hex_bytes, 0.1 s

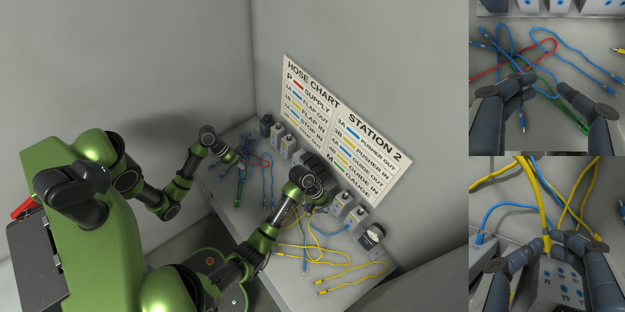R 206 1159 444, 0 100 0, -89 0 46, 7, tips 0 -12 145, 12 12 146, -12 12 147. L -76 1135 671, 39 88 26, 48 4 -88, 25, tips 0 21 145, 12 -21 147, -12 -21 147. Base. Camera 1277, -8 85 52, 100 10 0

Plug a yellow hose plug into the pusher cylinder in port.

81774180C7FE8018B2FFF800800800800800800800800800800800800800800800CD8800800800800800800800800800800800800
